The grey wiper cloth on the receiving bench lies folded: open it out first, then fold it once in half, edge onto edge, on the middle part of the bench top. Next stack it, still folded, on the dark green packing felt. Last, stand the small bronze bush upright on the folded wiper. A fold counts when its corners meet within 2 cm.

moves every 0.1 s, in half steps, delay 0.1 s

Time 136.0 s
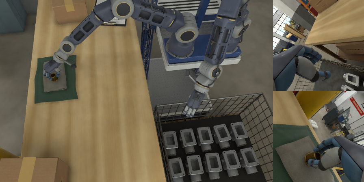C561 R398751412487599494413486452023t513521605i518555605m503557606r489551602e491667453 L570735359496600492546509588041t513488604i517434605m503434605r490434602e601631436

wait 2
Rt500508498i500497499m500495498
Rt500503500i500499500m500498500
Rt500499500i500501500m500501500r500501500
Rt500497500i500503500m500503500r500504500
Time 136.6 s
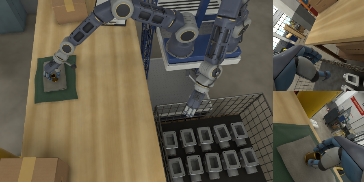C561 R398751412487599494413486452024t513520605i518555605m503557606r489551602e491667453 L570735359496600492546509588041t513488604i517434605m503434605r490434602e601631436

Rt500495500i500505500m500505500r500506500
Rt500489499i500512500m500512499r500513500
Rt500492499m500509499
Rt500495500r500511500
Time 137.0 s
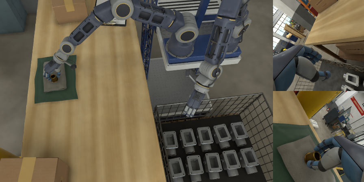C561 R398751412487599494413486452040t513512605i518564605m503566606r489560603e491667453 L570735359496600492546509588041t513488604i517434605m503434605r490434602e601631436

Rt500499500
hold
R502494503
R502474503
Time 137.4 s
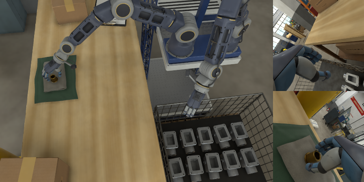C561 R398751412487599494413486452046t513510604i518568605m503569605r489568602e491667453 L570735359496600492546509588041t513488604i517434605m503434605r490434602e601631436

R501450502
R502436503
R508434507
R527436515
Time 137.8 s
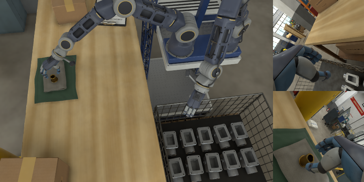C561 R398741412487599494413486452046t513510604i518568605m503569605r489568602e495659453 L570735359496600492546509588041t513488604i517434605m503434605r490434602e601631436

R545440526
R564446537
R577450544
R581452546
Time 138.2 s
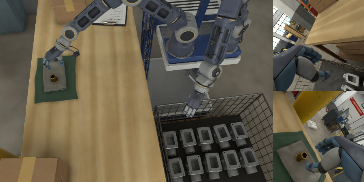C561 R410729418487599494413486452046t513510604i518568605m503569605r489568602e506644460 L570735359496600492546509588041t513488604i517434605m503434605r490434602e601631436

R578456546
R564464537
R546472527
R525484516
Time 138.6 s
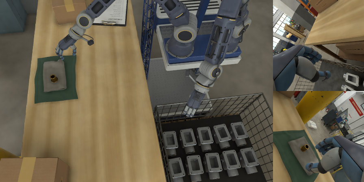C561 R425720426487599494413485452046t513510604i518568605m503569605r489568602e518634468 L570735359496600492546509588041t513488604i517434605m503434605r490434602e601631436

hold
hold
hold
R501498502
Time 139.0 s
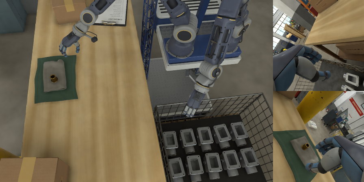C561 R427719427487599494413486452046t513510604i518568605m503569605r489568602e519633469 L570735359496600492546509588041t513488604i517434605m503434605r490434602e601631436

hold
hold
hold
hold
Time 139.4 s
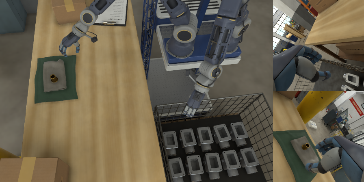C561 R427719427487599494413486452046t513510604i518568605m503569605r489568602e519633469 L570735359496600492546509588041t513488604i517434605m503434605r490434602e601631436

hold
hold
hold
hold
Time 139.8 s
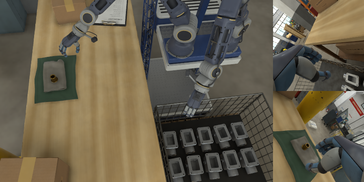C561 R427719427487599494413486452046t513510604i518568605m503569605r489568602e519633469 L570735359496600492546509588041t513488604i517434605m503434605r490434602e601631436

done
